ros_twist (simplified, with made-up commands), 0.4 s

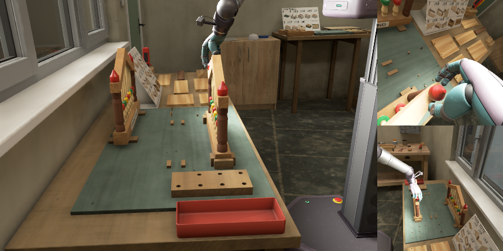R 564 -115 262, -5 10 -99, 45 -89 -11, 44, tips 15 17 125, 24 76 126, 6 77 125, -10 40 66, -21 39 60. Base. Camera 678 1236 510, -1 -94 -35, -100 2 -3

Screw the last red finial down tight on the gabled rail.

twist: {linear: {x: 0.000, y: -0.001, z: 0.000}, angular: {x: -0.01, y: 0.00, z: 1.02}}
gripper: {position: 0.032}
thumb: {thumb_x: 0.000, thumb_y: 0.015, thumb_z: 0.000}
index: {index_x: 0.000, index_y: -0.017, index_z: 0.000}
middle: {middle_x: 0.000, middle_y: -0.014, middle_z: 0.000}
ring: {ring_x: 0.000, ring_y: 0.000, ring_z: 0.000}
little: {little_x: 0.000, little_y: 0.000, little_z: 0.000}
cmd_vel: {linear: {x: 0.000, y: 0.000}, angular: {z: 0.000}}
